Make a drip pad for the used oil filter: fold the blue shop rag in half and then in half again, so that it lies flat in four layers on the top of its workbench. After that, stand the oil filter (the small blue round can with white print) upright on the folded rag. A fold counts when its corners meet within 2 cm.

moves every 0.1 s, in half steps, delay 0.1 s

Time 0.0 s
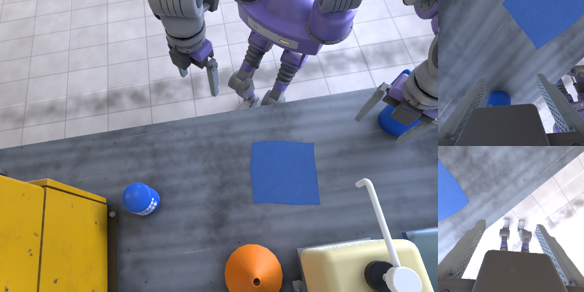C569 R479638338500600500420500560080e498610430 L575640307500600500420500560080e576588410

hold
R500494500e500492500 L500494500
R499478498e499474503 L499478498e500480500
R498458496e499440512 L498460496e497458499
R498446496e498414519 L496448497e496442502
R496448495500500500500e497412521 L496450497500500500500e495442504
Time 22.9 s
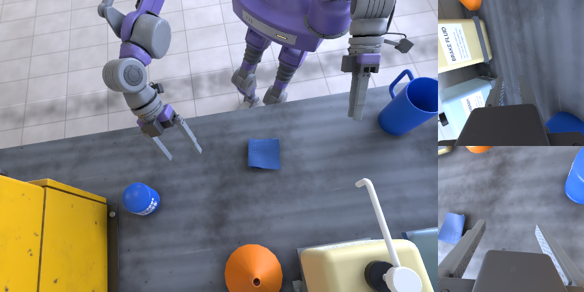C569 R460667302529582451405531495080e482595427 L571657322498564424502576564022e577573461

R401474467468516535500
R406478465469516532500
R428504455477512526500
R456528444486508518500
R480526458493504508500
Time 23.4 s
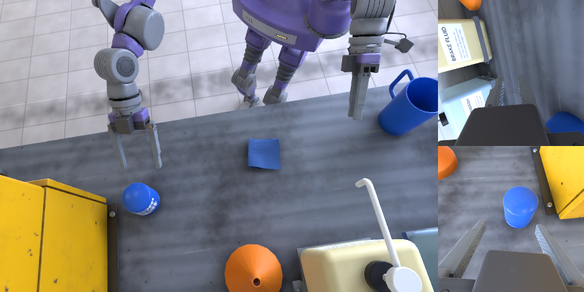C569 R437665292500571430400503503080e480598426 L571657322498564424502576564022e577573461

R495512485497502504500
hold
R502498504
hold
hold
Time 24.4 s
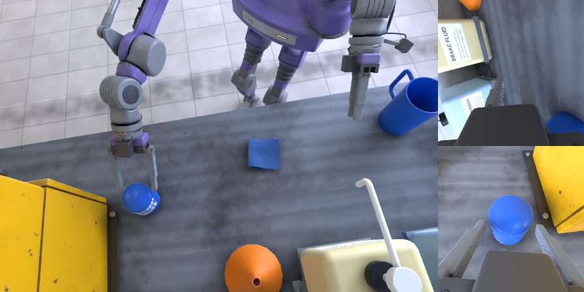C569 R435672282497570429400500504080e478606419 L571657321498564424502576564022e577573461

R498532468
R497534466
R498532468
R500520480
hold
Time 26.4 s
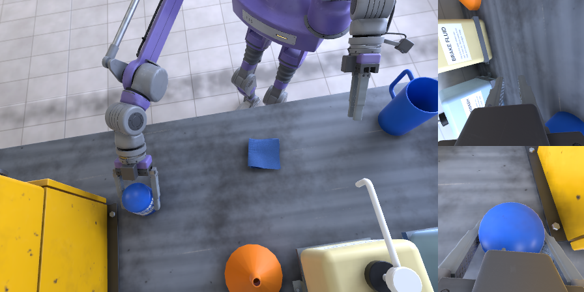C569 R435681272497570429400500504078e477621412 L571657321498565424502576564022e577573461

R533444513
R561452526
R588472536
R597488542
R605498544
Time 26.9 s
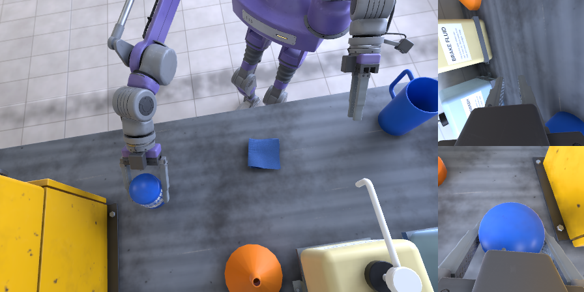C569 R446671277497570428400500504078e483606417 L571657321498564424502576564022e577573461

R605498544
R604498542
R602498543
R602498543
R605498544
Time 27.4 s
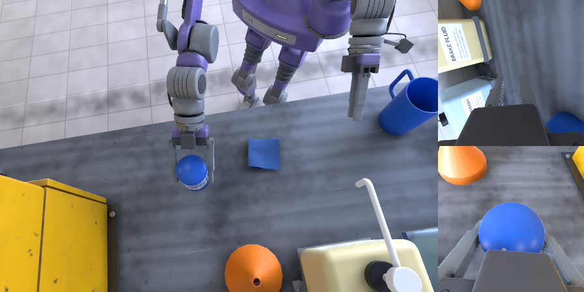C569 R474671288497570428400500505078e494591427 L571657321498564424502576564022e577573461

R605498544
R604498542
R601498541
R597500541
R589504538
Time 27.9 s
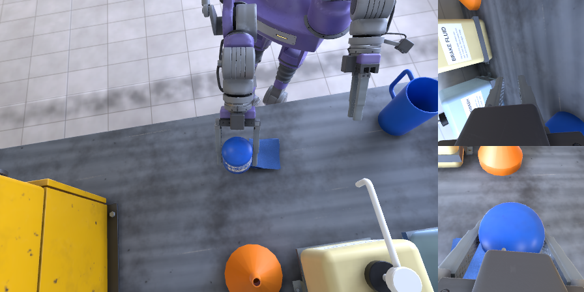C569 R505671300497570428400500505078e505582437 L571657321498564424502576564022e577573461

R577506532
R547504520
hold
hold
hold
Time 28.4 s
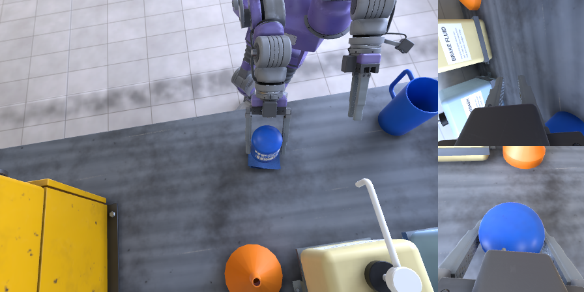C569 R518672306497570429400500504078e508581439 L571657321498564424502576564022e577573461

R500514500
R501528502
R500530500
R498524501
R499520503
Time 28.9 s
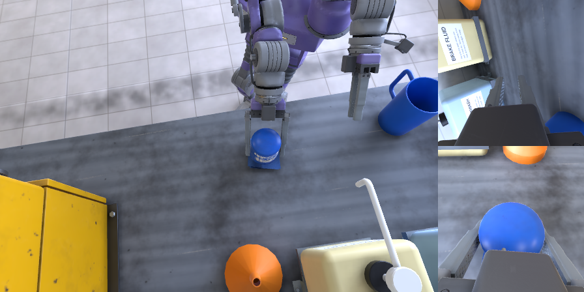C569 R518677305497570428400500504078e508582436 L571657321498564424502576564022e577573461

R501516502
hold
hold
hold
R500502500499500498510
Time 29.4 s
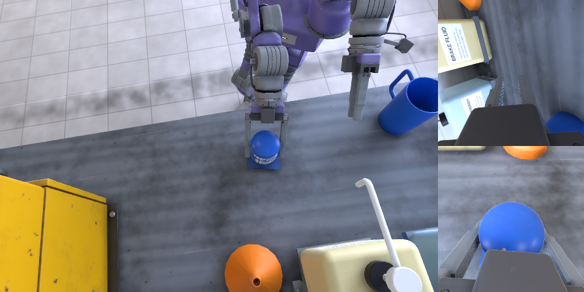C569 R518680306497570428400500504078e508583435 L571657321498564424502576564022e577573461

hold
R500502500
hold
R499498503
R500482518
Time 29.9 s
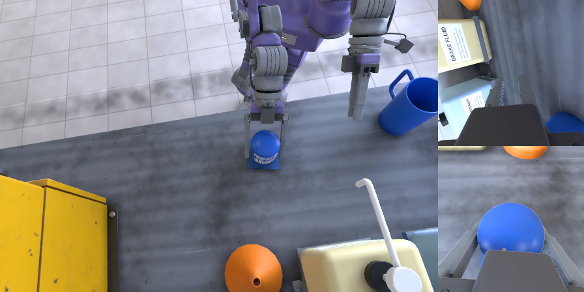C569 R518681306497569428400500504080e508584434 L571657321498564424502576564022e577573461

R501466535
R503458543
R503456545
R503454543
R502452541
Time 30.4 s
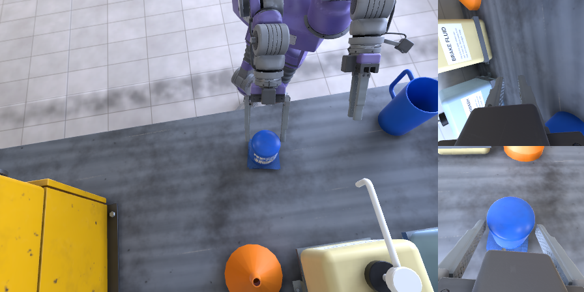C569 R518671315497570428400500504080e507577445 L571657321498564424502576564022e577573461

R501442539
R501430535
R501422530
R501426526
R501452515
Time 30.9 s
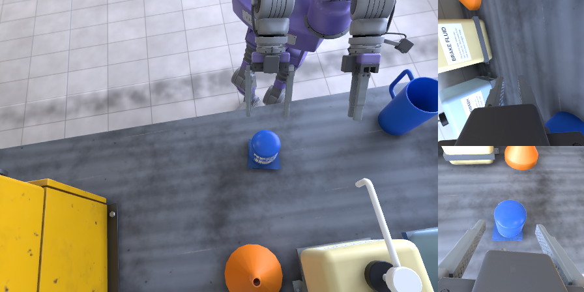C569 R519653325497570428400500504080e505571461 L571657321498564424502576564022e577573461

hold
hold
hold
hold
hold
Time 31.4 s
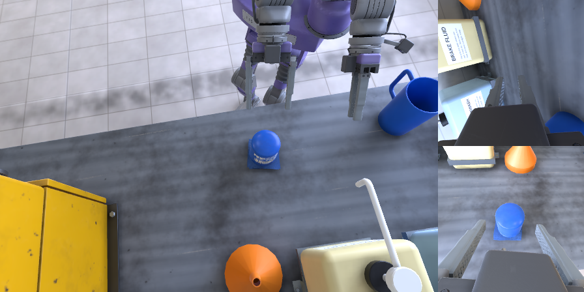C569 R519649326497570428400500504080e505570466 L571657321498564424502576564022e577573461

hold
R500500500
hold
hold
hold
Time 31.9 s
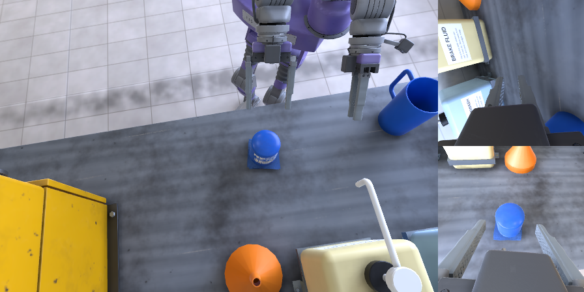C569 R519649326497570428400500504080e505570466 L571657321498564424502576564022e577573461

done
